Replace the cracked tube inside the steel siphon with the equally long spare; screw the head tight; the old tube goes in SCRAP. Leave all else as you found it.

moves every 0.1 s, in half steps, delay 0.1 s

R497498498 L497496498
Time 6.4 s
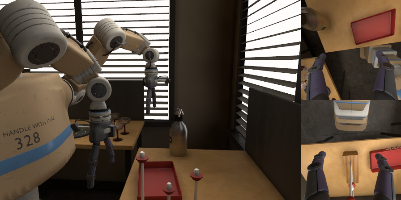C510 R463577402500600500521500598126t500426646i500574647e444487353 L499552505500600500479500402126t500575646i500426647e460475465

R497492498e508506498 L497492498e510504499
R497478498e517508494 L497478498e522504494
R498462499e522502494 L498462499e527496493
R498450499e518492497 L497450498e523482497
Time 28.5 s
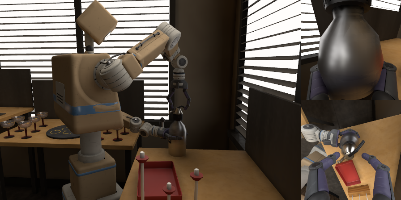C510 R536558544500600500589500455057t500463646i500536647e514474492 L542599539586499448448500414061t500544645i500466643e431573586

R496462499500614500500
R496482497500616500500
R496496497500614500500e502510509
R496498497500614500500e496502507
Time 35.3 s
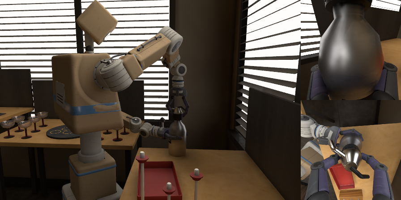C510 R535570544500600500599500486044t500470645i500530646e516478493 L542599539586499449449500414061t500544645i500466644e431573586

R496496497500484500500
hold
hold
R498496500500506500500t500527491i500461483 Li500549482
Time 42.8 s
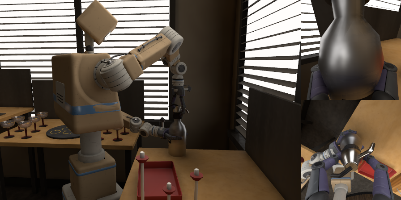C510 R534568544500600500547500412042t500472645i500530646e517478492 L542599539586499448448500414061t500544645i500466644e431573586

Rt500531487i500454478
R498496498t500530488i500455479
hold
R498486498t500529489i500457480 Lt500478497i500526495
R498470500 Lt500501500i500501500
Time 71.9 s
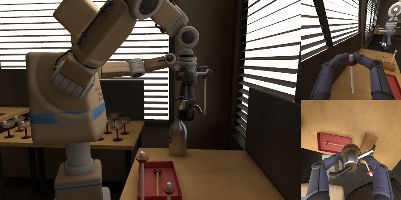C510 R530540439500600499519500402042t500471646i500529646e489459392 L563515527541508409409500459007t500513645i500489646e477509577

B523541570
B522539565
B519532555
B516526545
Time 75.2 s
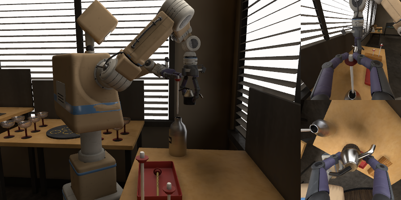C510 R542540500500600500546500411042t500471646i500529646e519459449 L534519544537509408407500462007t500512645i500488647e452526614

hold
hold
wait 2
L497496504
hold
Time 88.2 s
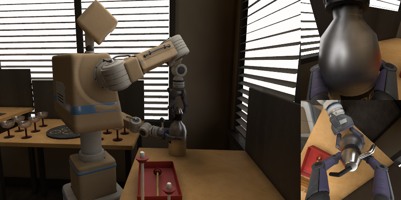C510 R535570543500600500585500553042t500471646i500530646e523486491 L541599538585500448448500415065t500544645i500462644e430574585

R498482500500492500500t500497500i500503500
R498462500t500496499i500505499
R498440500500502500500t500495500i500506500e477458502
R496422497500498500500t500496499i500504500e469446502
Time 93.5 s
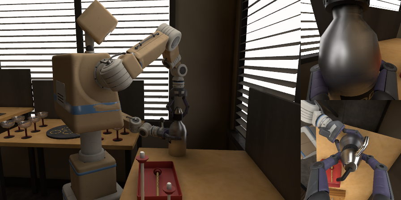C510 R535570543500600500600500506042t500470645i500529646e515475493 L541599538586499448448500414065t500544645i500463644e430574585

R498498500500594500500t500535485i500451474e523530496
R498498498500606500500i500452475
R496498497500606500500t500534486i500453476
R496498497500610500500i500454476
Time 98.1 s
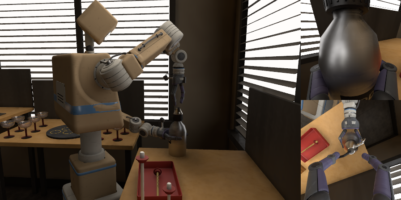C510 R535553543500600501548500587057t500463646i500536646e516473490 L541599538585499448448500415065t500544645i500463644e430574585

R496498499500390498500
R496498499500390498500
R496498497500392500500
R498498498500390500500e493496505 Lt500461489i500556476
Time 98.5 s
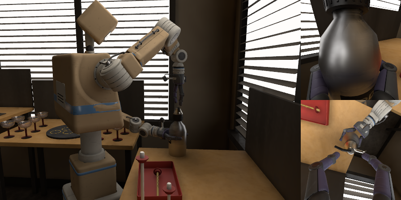C510 R535552543500600500470500596057t500463646i500536646e513469490 L541599538586499448448500414065t500544645i500463644e430574585

R498498498500392500500e499504504
R498498500500394498500e501506504
R496498499500390498500
R496496499500390500500e499502504
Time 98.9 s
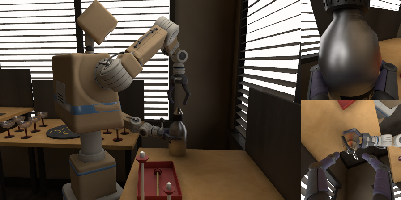C510 R535553543500600500411500545057t500463646i500536646e512469490 L541599538586499448448500414065t500544644i500463644e430574585

R496496497500392500500
R498498500500392500500e502506502
R496498499500392498500e503510505
R498498500500390500500
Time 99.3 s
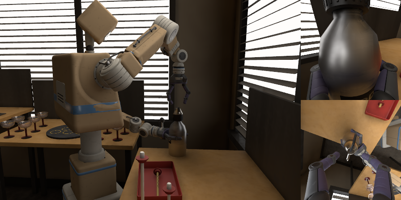C510 R535552543500600500406500467057t500463646i500536646e512468490 L541599538586499448448500414065t500544644i500463644e430574585

R498498498500388500500e501504504
R496496497502392498500
R496498497502392500500e502504502
R498498498500392500500e501508506
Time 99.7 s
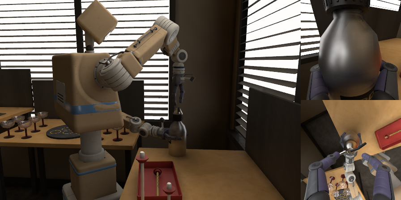C510 R535552543500600500459500409057t500463646i500536646e512468489 L541599538586499448448500414065t500544644i500463644e430574585

R498498500500390498500e501508506
R496500499500394498500e501506504
R496522499500410500500
R498546498500432500500e521530508
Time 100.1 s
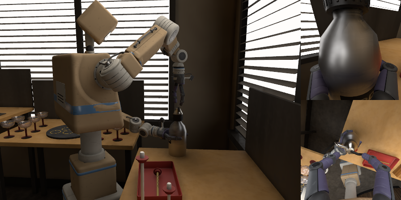C510 R535553543500600500536500407057t500463646i500536646e512468490 L541599538586499448448500414065t500544644i500463644e430574585

R498560500500462500500e527540507
R496564497
R496552497
R496532499
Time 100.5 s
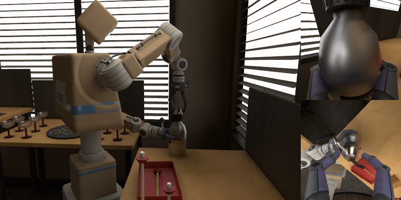C510 R535565543499600500564500423057t500463646i500536646e517475491 L541599538586499448448500414065t500544644i500463644e430574585

R498514500
hold
hold
hold
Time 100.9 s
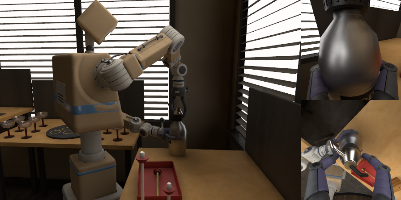C510 R535570543500600500564500423057t500463646i500536646e518477492 L541599538586499448448500414065t500544644i500463644e430574585

R498496500500512500500t500504499i500494500
R498498500500526500500t500519496i500474494
R496498499500538500500t500505499i500493499
R496496499500550498500t500520495i500473492
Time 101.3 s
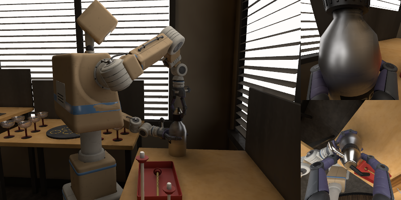C510 R535570543499600500554500416044t500469645i500530646e518478492 L541599538586499448448500414065t500544644i500463644e430574585

R496498499500576500500t500499501i500502501
R496498499500598500500t500498501i500503501
R498498498500608500500t500497501i500503501
R500498498500614500500i500502501
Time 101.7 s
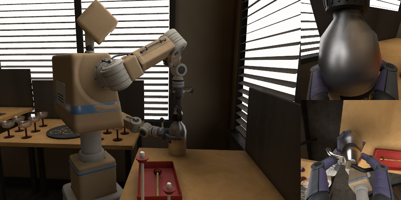C510 R534569543500600500497500400047t500468646i500532647e520481491 L541599538585499448448500415065t500544644i500463644e430574585

R498498498500616500500
R498498498500614500500e503514505
R498498498500612502500i500499500e496502507
R498498498500614502500
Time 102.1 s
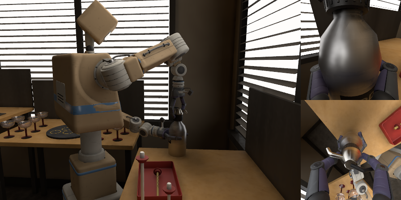C510 R535570543500600501424500435050t500467646i500534647e523485491 L541599538585500448448500415065t500544644i500463644e430574585

R496498497500616500500e499504506
R499498496498618500500e495498505
R498498498500616500500i500498499
R496498497500610502500t500501499e502508502
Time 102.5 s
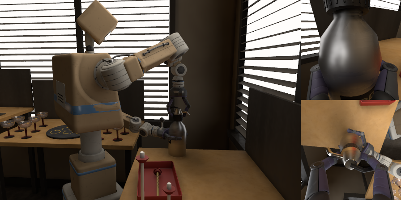C510 R535570543500600500401500514049t500467646i500533647e522484491 L541599538585500448448500415065t500544644i500463644e430574585

R498498498500596502500e498500502
R498498498500580500500
R496496497500570500500e500502500
R496496497500560500500e496496501
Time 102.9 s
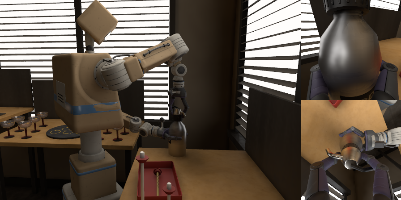C510 R535570543500600500431500572048t500467646i500532646e523485491 L541599538585500447447500415064t500544644i500463644e430574585

R496496497500550500500t500501500
R496496497500544500500i500497500
R498496498500530500500t500507499i500489498
Rt500513498i500481496 Li500552477
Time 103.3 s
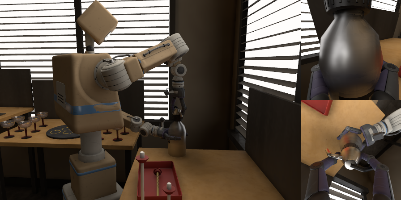C510 R534570543500600500454500589049t500467646i500532646e523485491 L541599538583500445445500417064t500545643i500465645e431574586

Rt500516497i500477494
R498496498500512502500t500512498i500482496
Rt500509498i500485497
Rt500506499i500489498
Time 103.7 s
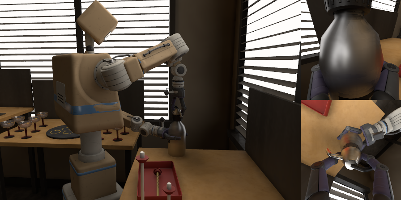C510 R535570543500600500455500589045t500470646i500531646e523485491 L541599538583500444444499417064t500546643i500465645e431573587

R496496497500514500500t500503499i500493499
R496496497500526500500t500503500i500494500
R498496498500540502500t500502500i500495500e497500505
R498496498500550502500t500504500i500494500
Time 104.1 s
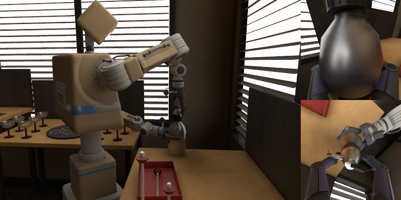C510 R534570543501600501461500592047t500468646i500532646e523485491 L541599538583500444444500417063t500546643i500466644e431573587

R498498498500552502500i500493499
R499498496500556502500t500505499i500492499e499506506 Lt500459491i500550478
R499498496500558502500e495498505
R498498498500556502500 Li500548479
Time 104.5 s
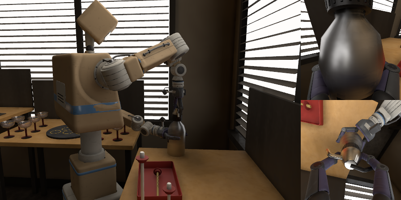C510 R534570543501600500486500599048t500468646i500532646e523485491 L541599538581500441441499419063t500547643i500468644e432572588

R498498498500550502500t500505499
R498498498500538502500i500491499
Rt500506499
Rt500507499i500489498
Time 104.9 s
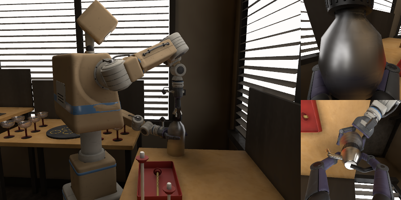C510 R534570543501600500503500600048t500468646i500532646e522484491 L540598538580500441441499420061t500546643i500469644e432572588

hold
hold
Rt500506499i500490499
R498498498499512504500t500505499i500492499 Lt500478499i500526493
R498498498500492502500t500499500i500499500 Lt500499500i500501500
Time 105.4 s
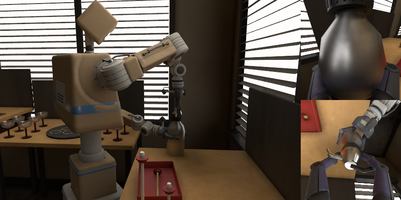C510 R534570543501600500502500600047t500468646i500532646e522484491 L540598538580501441441499420061t500546643i500469644e432572588

R498498498500472502500t500493500i500506500 Lt500502500i500498500
R499496496500458502500t500491500i500508500 Lt500502500i500497500
R496494497500456502500t500491500i500508500 Lt500507501i500486501
R498494500502466500500t500496500i500505500 L497496495t500519502i500471501
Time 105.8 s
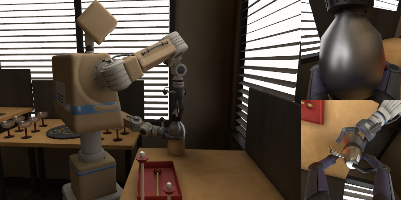C510 R535570543500600500475500597059t500461646i500537646e522484491 L541599539585500447447500415072t500552643i500464645e430574586

R498488500502476500500i500502500 Lt500523501i500463499
R496480497500480500500e489482504 Lt500515501i500467496
R496462499500484500500 Lt500506501i500478495
R496438499500486500500 Lt500499502i500494499
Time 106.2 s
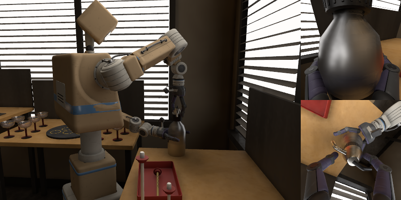C510 R535567543500600500458500591065t500459646i500540646e521481491 L541599539586499448448500414126t500575644i500425644e429574585

R496420497500486500500 L487496504t500497502i500509502
R498416498500486500500 L471494515t500482503i500518507
R498426500500488500500 L454492526t500485502i500517506
R496444499500490500500 L442488533t500488501i500513505e444512546
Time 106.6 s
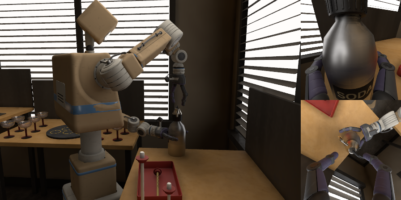C510 R535551543500600501449499586065t500459646i500540646e516472490 L537598541586500448448500414116t500565648i500432647e426575587

R496468499 L436484536t500503500i500506501
R498486498 L436476536t500486502i500533501
L438462535t500507498i500495497
L440448533t500491500i500513500
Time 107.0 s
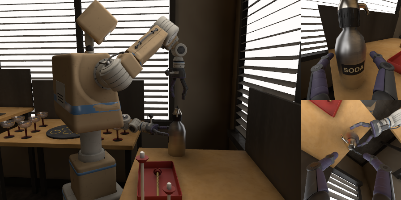C510 R535545543500600501446499584065t500459646i500540646e512469490 L524594549586500449449500414085t500554649i500453651e412577597

L447446528t500513497i500480496
L464458519t500508498
L480474510
hold
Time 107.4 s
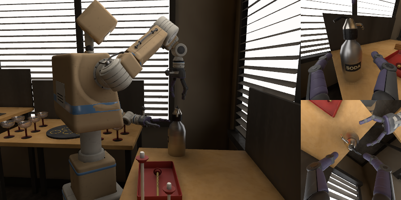C510 R534545543500600501446499584065t500459646i500540646e512469490 L515585554586500448448500414109t500564647i500439648e401576605

L498494498
hold
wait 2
L500498498
R499498494 L501498496
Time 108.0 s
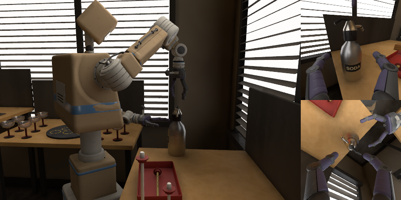C510 R535545543500600501446499584065t500459646i500540646e512469490 L514584555586500448448500414114t500566646i500435647e400576605

L501498496
hold
hold
hold
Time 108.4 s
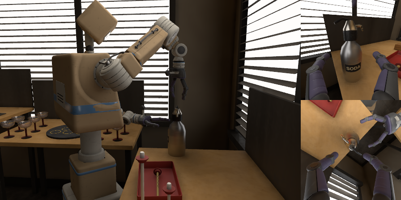C510 R535545543500600501446499584065t500459646i500540646e512469490 L515584554586500448448500414114t500566646i500435647e400576605

hold
hold
hold
hold
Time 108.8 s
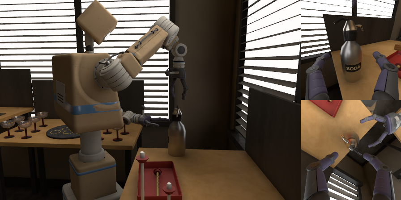C510 R535545543500600501446499584065t500459646i500540646e512469490 L515584554586500448448500414114t500566646i500435647e400576605

hold
hold
hold
hold
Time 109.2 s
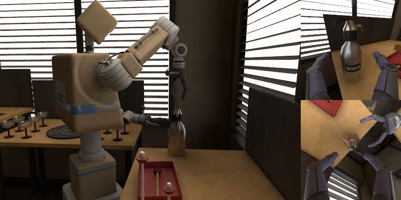C510 R535545543500600501446499584065t500459646i500540646e512469490 L515584554586500448448500414114t500566646i500435647e400576605

done
